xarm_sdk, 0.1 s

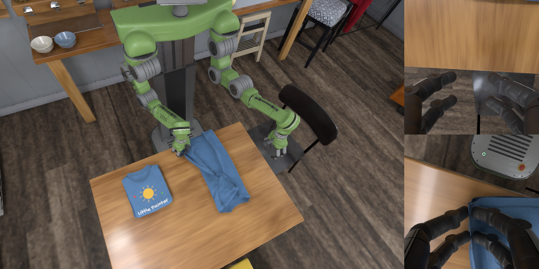R 333 -134 26, 0 -2 -100, -33 94 -2, 0, tips 19 -9 145, 18 7 143, -18 7 144, -18 -8 145. L 585 262 171, 10 1 -99, -99 0 -10, 40, tips 18 28 147, 18 -28 146, -18 -28 146, -18 28 146. Base. Camera 863 -344 1205, -43 27 -86, 44 90 6
right.set_servo_cartesian([333.5, -134.5, 25.6, -179.0, -0.7, -160.6])
right.set_gripper_position(0)
right.move_thumb(18.8, -8.9, 145.1)
right.move_index(18.4, 6.5, 143.2)
right.move_middle(-18.4, 7.1, 143.6)
right.move_ring(-18.4, -7.9, 144.7)
left.set_servo_cartesian([584.7, 262.0, 171.0, -174.2, 0.3, -90.1])
left.set_gripper_position(270)
left.move_thumb(18.2, 28.3, 146.7)
left.move_index(18.4, -27.8, 146.3)
left.move_middle(-18.4, -28.0, 146.4)
left.move_ring(-18.4, 28.3, 146.5)
base.move(0.0, 0.0, 0.0)

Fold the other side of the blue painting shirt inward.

right.set_servo_cartesian([327.7, -128.3, 33.8, -177.2, -1.3, -162.5])
right.set_gripper_position(1)
right.move_thumb(18.8, 14.0, 132.1)
right.move_index(18.4, -22.8, 124.8)
right.move_middle(-18.4, -22.7, 124.7)
right.move_ring(-18.4, 24.1, 123.7)
left.set_servo_cartesian([584.9, 262.2, 170.6, -174.2, 0.3, -90.1])
left.set_gripper_position(271)
left.move_thumb(18.2, 28.4, 146.7)
left.move_index(18.4, -27.9, 146.2)
left.move_middle(-18.4, -28.1, 146.3)
left.move_ring(-18.4, 28.2, 146.4)
base.move(-0.2, 0.0, 0.0)
